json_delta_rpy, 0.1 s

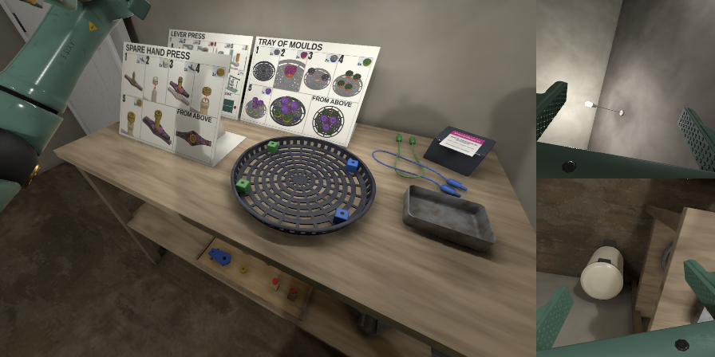R 277 -568 250, 0 0 -100, 0 100 0, 110. L 469 249 470, -87 -27 42, 47 -21 85, 110. Base. Head 5 42. Camera 243 7 386, 74 6 -67, 9 -100 0

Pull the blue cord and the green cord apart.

{"left": {"position": {"x": -4.3, "y": -16.2, "z": -18.5}, "rotation": {"roll": 5.0, "pitch": -9.3, "yaw": 9.4}}}
